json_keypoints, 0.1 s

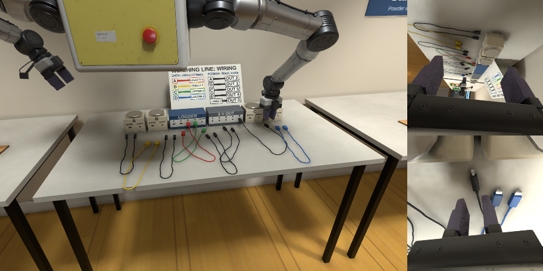R 377 -511 804, 0 0 -100, 32 -95 0, 24. L 222 384 1029, 8 -46 -88, 99 17 0, 94. Base. Camera -706 -210 1270, 88 3 -47, 2 -100 -2
{"right": {"points": [376.5, -510.5, 923.8, 369.7, -489.9, 803.8, 383.9, -531.3, 803.8]}, "left": {"points": [212.6, 439.2, 1135.0, 278.7, 393.3, 1029.3, 166.3, 373.8, 1029.0]}, "base": [0.0, 0.0, 0.000]}

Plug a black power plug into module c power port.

{"right": {"points": [377.5, -510.3, 911.8, 370.6, -490.3, 791.7, 384.8, -531.6, 791.9]}, "left": {"points": [212.9, 439.7, 1135.2, 278.9, 393.8, 1029.5, 166.6, 374.4, 1029.2]}, "base": [0.0, 0.0, 0.001]}
